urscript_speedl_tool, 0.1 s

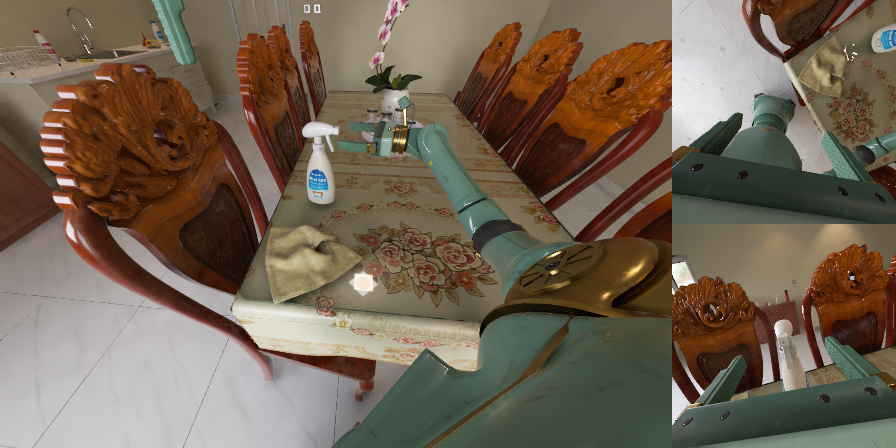R 34 251 606, -96 2 27, 27 -2 96, 110. L -161 19 171, 0 100 0, 77 0 63, 110. Camera 490, 0 70 72, 100 0 0

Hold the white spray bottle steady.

speedl(in_tool([-0.205, -0.009, -0.043, 0.01, -0.64, 0.01]), a=5) # right
rq_move(0) # right
speedl(in_tool([0.000, 0.000, 0.000, 0.00, 0.00, 0.00]), a=5) # left
rq_move(0) # left
